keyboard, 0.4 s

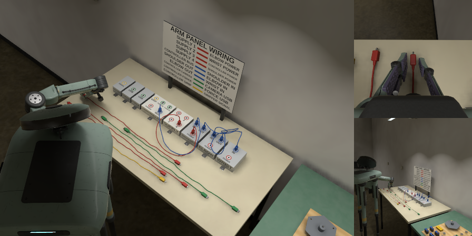R -457 1552 1557, -49 77 41, 64 0 77, 28. Base. Camera 1586, 4 74 67, 100 -6 0

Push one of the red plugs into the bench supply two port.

> f7
